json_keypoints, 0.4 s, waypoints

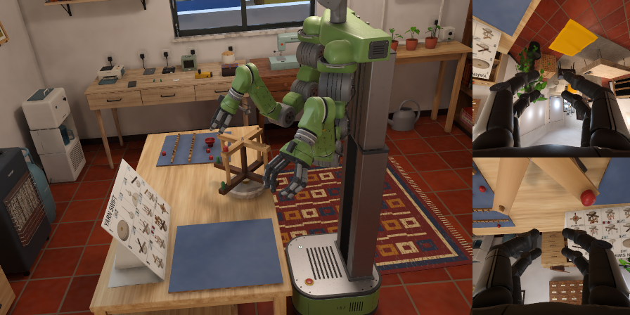R 531 88 324, 55 0 -83, 3 100 2, 35, tips 18 -26 146, 18 25 146, -18 25 146, -18 -25 146. L 354 662 385, 54 47 -70, -66 75 -1, 37, tips 18 26 146, 18 -26 147, -18 -26 146, -18 26 146. Base. Camera 467 1594 1032, 0 -87 -50, -100 5 -7
{"right": {"points": [464.5, 88.9, 423.5, 530.0, 61.0, 323.1, 531.9, 115.6, 324.1], "thumb": [18.3, -25.6, 146.1], "index": [18.4, 25.1, 146.2], "middle": [-18.4, 25.2, 146.5], "ring": [-18.4, -25.1, 146.5]}, "left": {"points": [288.2, 605.9, 468.6, 335.0, 683.5, 385.1, 372.2, 640.8, 385.4], "thumb": [18.3, 26.3, 146.1], "index": [18.4, -26.3, 146.6], "middle": [-18.4, -26.1, 146.3], "ring": [-18.4, 26.2, 146.4]}, "base": [0.0, 0.0, 0.000]}

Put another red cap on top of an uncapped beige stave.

{"right": {"points": [496.9, -23.5, 373.6, 546.6, -72.6, 272.3, 571.8, -24.3, 276.0], "thumb": [18.3, -25.7, 146.1], "index": [18.4, 24.6, 146.2], "middle": [-18.4, 25.5, 146.5], "ring": [-18.4, -25.4, 146.5]}, "left": {"points": [288.4, 605.5, 468.9, 335.2, 683.1, 385.3, 372.3, 640.3, 385.6], "thumb": [18.3, 25.7, 146.1], "index": [18.4, -25.8, 146.5], "middle": [-18.4, -25.6, 146.2], "ring": [-18.4, 26.3, 146.4]}, "base": [0.0, -0.1, 0.000]}
